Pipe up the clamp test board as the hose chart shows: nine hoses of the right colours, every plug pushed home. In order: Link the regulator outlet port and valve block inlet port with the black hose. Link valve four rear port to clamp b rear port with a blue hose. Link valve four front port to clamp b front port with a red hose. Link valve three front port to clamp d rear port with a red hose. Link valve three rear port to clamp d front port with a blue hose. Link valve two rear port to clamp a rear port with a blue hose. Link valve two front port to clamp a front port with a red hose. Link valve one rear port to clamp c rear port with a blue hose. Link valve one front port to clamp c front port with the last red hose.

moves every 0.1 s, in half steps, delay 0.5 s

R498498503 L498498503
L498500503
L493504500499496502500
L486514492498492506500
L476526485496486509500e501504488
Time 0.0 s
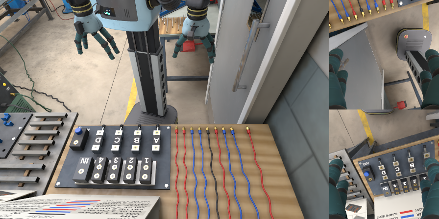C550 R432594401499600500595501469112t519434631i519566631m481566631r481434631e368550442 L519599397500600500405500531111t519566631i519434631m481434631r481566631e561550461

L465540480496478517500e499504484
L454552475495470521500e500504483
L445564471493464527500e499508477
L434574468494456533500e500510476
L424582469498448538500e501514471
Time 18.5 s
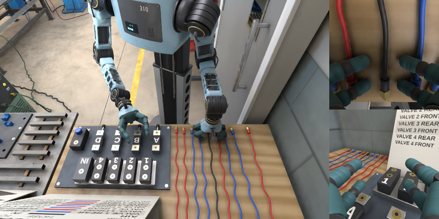C550 R464652348543503410410500457060t519461631i519538631m481538631r481462631e409641467 L537687364500600499400500503035t519526610i519475610m481475609r481525610e538635440

Li500504501m500504501r500496501
Lt500496501i500504501m500504501r500496501
Lt500496501i500504501m500504501r500496501
Lt500496501i500504501m500504501r500496501
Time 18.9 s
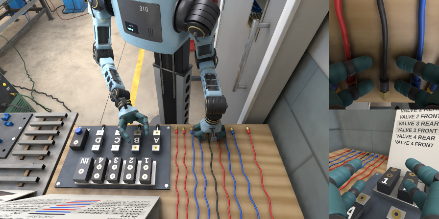C550 R464652348543503410410500457060t519461631i519538631m481538631r481462631e409641467 L537687364500600500400500503026t519521609i519479609m481479608r481521609e538635440

Lt500496501i500504501m500504501r500496501
Lt500496501i500504501m500502501r500500501
Lt500496501i500504501m500499501r500501501
Lt500496501i500505501
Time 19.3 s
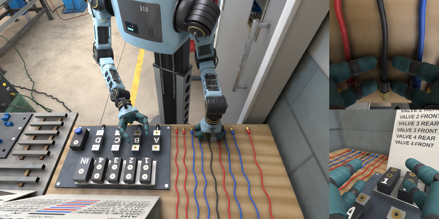C550 R464652348543503410410500457060t519461631i519538631m481538631r481462631e409641467 L537687364500600500400500503015t519516608i519484608m481484608r481515608e538635440

Lt499496501
Lt499499500i500501500
Lt500498498i500504497m500505498r500495498
Lt500495496i500509493m500510494r500490494
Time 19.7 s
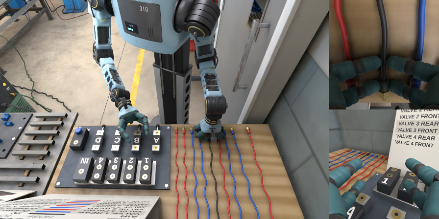C550 R464652348543503410410500457060t519461631i519538631m481538631r481462631e409641467 L537687364500600500400500503005t519510608i519489609m481487609r481513609e538635440

Lt500492494i500513490m500513491r500487491
Li500512491m500512492r500488492
Li500512492
hold
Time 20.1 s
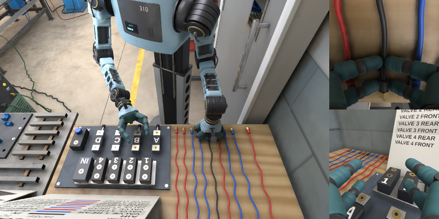C550 R463652348543503410410500457060t519461631i519538631m481538631r481462631e409641467 L537687364500600499400500503001t518508609i519491609m481486609r481514609e538635441

hold
L498488496500498500500
L495468487497498500500
L490446466493496500500
L485432445486494500500
L481422423477490501500
L481416408469488502500e493522441
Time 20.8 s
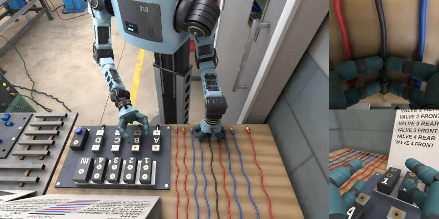C550 R464652348543503410410500457060t519461631i519538631m481538631r481462631e409641467 L537687364500600500400500503000t518508608i519491608m481489607r481512607e538635440

L484408401462488502500e493520437
L488402399459490503500e495518435
L493394402456492503500e494516432
L498390406456494503500e496512429
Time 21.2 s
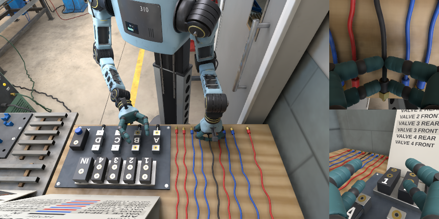C550 R464652348543504410410500457060t519461631i519538631m481538631r481462631e409641467 L535679357500600495400500500000t518508608i519492608m481489608r481512608e537637437

L502386411458498504500e501508425
L505382413458502504500
L507378417459506503500
L511376422460508501500
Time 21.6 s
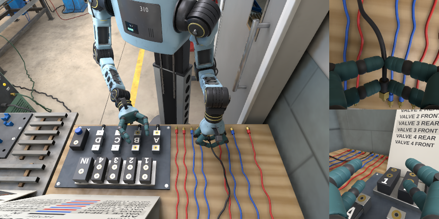C550 R464652348543504410410500457060t519461631i519538631m481538631r481462631e409641467 L533663340499596473400498494000t518508608i519492608m481489608r481512608e536640426

L512378430464510499500
L512384438468512497500e520482413
L510394448472514498500e523478423
L509406460476514495500
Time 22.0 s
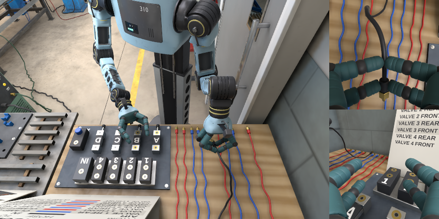C550 R464652348543504410410500457060t519461631i519538631m481538631r481462631e409641467 L533646325498588453400494493000t518508608i519492608m481489608r481512608e536642413

L508418469479514495500
L507424473482514495500
L506426475483514496500
L503428478485516494500
